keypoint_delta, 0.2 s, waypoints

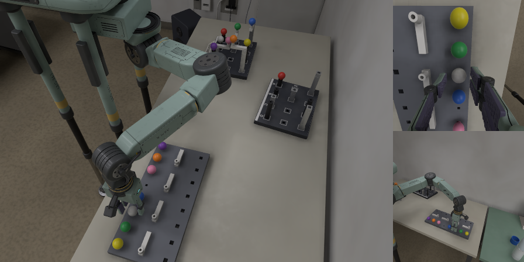R -200 818 374, 0 100 0, -96 0 29, 44. Base. Camera 876, -1 78 63, 100 1 0

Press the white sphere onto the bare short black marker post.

R499513500 B500500500
